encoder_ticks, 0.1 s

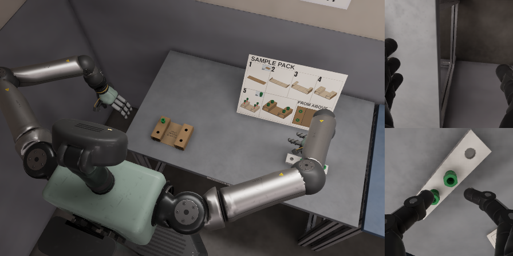R joints 100 58 -125 63 -68 17 52, 550 -566 82, 0 1 -100, 71 70 0, 35, tips 0 -27 144, 23 96 135, 0 26 146, -23 103 129. L joints 109 60 -121 111 -67 9 46, 475 308 122, -1 -15 -99, 5 99 -15, 116, tips 0 67 145, 23 -66 147, 0 -66 146, -23 -66 146. Torso joints 799. Base. Camera -99 -364 1348, 43 21 -88, 36 -93 -5
3187,2702,621,2762,1274,2243,2642,35,0,-27,144,23,96,135,0,26,146,-23,103,129,3283,2735,673,3310,1286,2154,2572,116,0,67,145,23,-66,147,0,-66,146,-23,-66,146,799,0,0,2048

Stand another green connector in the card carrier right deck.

3175,2694,615,2757,1286,2243,2615,35,0,-27,144,23,100,132,0,25,146,-23,102,129,3282,2735,673,3309,1286,2154,2572,116,0,67,146,23,-66,147,0,-66,146,-23,-66,146,799,0,0,2048
